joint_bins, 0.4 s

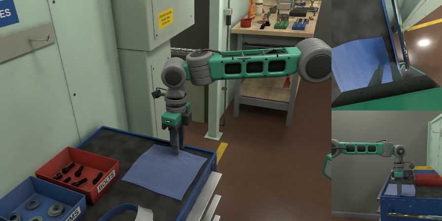R joints 25 46 10 45 1 79 21, 631 -274 984, 0 0 -100, -73 -69 0, 27. Torso joints 519. Camera 897 493 1564, -26 -84 -48, -95 32 -6

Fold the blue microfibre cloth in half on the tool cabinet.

128 129 130 129 128 124 128 63 128
